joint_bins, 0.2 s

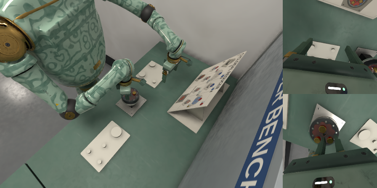R joints 25 8 -48 110 132 161 137, 332 -44 117, 0 0 -100, 46 -89 0, 28. L joints 54 29 -61 83 92 -112 -115, 493 186 112, 0 0 -100, -27 -96 0, 108. Torso joints 437. Base. Camera 582 -405 806, -22 49 -84, 91 41 -1

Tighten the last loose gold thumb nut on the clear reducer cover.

138 136 116 128 160 108 71 78 128 129 128 129 128 128 129 250 128 128 128 128
